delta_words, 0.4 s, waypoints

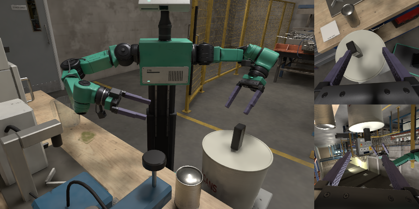R -41 316 653, 96 27 -7, 13 -20 97, 80. L 311 333 702, -53 75 -39, -46 13 88, 80. Camera 564, 0 42 91, 100 0 0

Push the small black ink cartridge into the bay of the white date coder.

R right 51 down 1 near 4 tipnear 9 ccw 11 tipright 11 L right 44 down 32 near 17 tipaway 3 ccw 19 tipleft 7
